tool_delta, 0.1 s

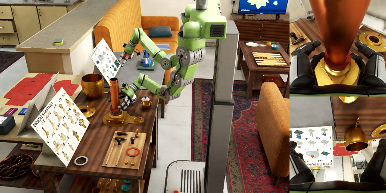R -186 862 2101, -51 85 10, -19 0 -98, 126, tips 18 -101 127, 18 102 129, -18 102 129, -18 -102 129. L -210 1000 1674, -71 46 -54, -60 0 80, 88, tips 18 52 147, 18 -52 147, -18 -44 147, -18 45 147. Base. Camera 1111, -1 49 87, 100 2 0

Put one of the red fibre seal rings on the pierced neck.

R500500500t500499500i500500500m500500500r500500500 L508500477500500500519t500510500i500489500m500510503r500489502 B500500500
